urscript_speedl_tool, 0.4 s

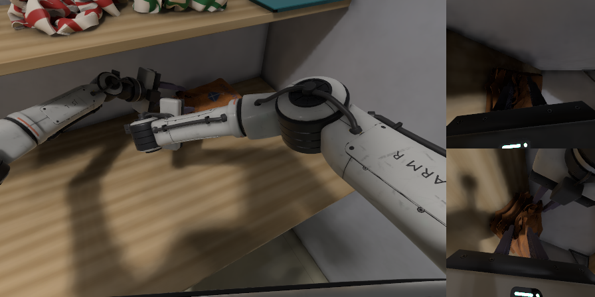R -111 428 476, 16 55 82, 10 -84 54, 36. L -161 428 594, 54 55 64, 35 -84 42, 36. Base. Head -3 52. Camera 1297, 0 78 62, 100 0 0

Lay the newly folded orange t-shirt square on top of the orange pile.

speedl(in_tool([0.001, 0.010, -0.001, 0.00, 0.00, 0.00]), a=5) # right
rq_move(183) # right
speedl(in_tool([0.000, 0.011, 0.000, 0.00, 0.00, 0.00]), a=5) # left
rq_move(184) # left
set_base([0.000, 0.000, 0.000])
set_head([0.00, 0.00])
